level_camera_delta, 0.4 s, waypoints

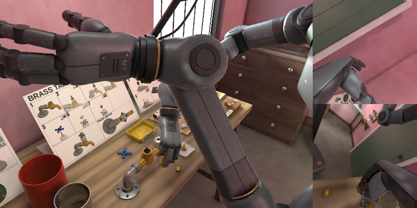R 39 604 596, -22 98 -5, 13 -2 -99, 11, tips 17 33 123, 25 58 124, 6 64 124, -14 43 56. L -157 96 332, -86 -17 49, 49 2 87, 96, tips 17 13 122, 29 -106 123, 6 -107 125, -18 -107 121. Base. Camera 721, 0 55 84, 100 0 0

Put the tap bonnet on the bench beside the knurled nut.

R505530496496534491489t501514495i500495498m500491496r500500500 L500500500 B500500500
